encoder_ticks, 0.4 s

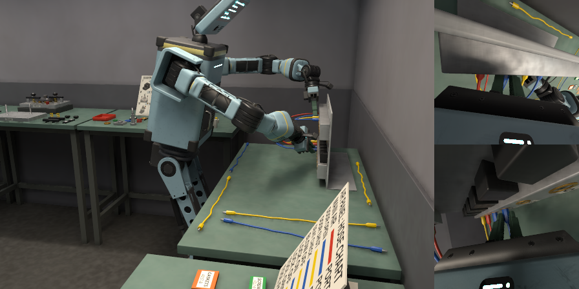R joints 76 25 -95 88 -144 24 -77, 540 28 76, 50 64 -58, 0 -67 -74, 12. L joints 101 37 -93 86 -81 65 -132, 548 137 216, 14 -38 -91, -2 -93 38, 12. Torso joints 503. Base. Camera 493 -1781 577, -21 94 -26, 98 21 -1
2915,2331,965,3046,415,2320,1177,12,3193,2469,990,3032,1123,2783,543,12,503,0,0,2048

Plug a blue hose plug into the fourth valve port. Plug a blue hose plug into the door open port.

2903,2330,978,3032,395,2318,1183,0,3190,2468,992,3023,1109,2767,542,0,504,0,0,2048
